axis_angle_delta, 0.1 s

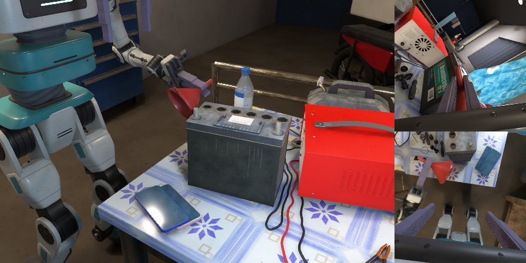R 371 38 385, 0 0 -100, 0 -100 0, 128. L 505 188 205, 95 -32 -2, -12 -39 91, 17. Camera 1029 -608 590, -50 72 -48, 83 56 0

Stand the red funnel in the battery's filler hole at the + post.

right position: 0.0 0.0 0.0
left position: 0.7 -1.1 1.6; rotation: -0.94 0.32 -0.06 17.8; gripper: 0.0
